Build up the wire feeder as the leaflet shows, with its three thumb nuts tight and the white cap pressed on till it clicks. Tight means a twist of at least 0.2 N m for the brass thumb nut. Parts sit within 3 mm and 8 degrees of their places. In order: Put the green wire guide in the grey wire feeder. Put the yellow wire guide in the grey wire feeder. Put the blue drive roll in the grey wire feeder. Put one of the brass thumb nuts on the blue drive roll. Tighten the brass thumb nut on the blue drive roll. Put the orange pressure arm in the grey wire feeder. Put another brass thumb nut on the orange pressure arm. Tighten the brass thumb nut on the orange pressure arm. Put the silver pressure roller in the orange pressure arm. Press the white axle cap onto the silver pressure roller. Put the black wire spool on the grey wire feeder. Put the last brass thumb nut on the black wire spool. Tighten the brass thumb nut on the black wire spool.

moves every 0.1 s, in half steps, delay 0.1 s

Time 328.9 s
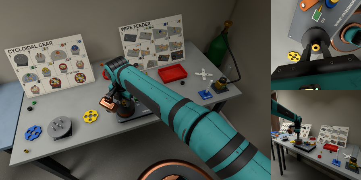C550 R476659362500600501592500462032

R500498498500364498500
R502498498500388500500
R502498498500432498500
R502498498500474500500
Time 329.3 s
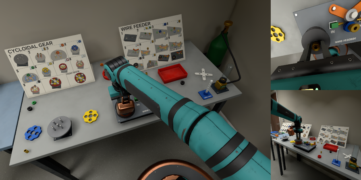C550 R477658362500600500592500540032

R500498498
hold
hold
R502498498500500500468
hold
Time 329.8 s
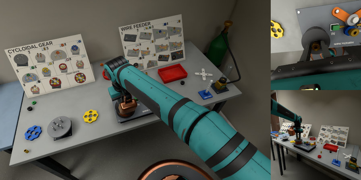C550 R476658362500600500591500542032

hold
hold
R500498498500526500500
R500498498500570500500
R500498498500612500500
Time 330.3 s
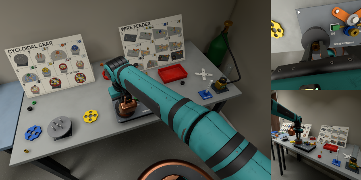C550 R476658362500600500592500539024

R500498498500632500500
R500498498500636500500
R500498498500636500500
R500498498500638500500
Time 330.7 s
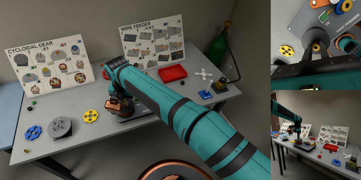C550 R476658362500600500595500468024

R500498498500638502500
R500498500502638502500
R500498500502636500500
R500498500502636500500
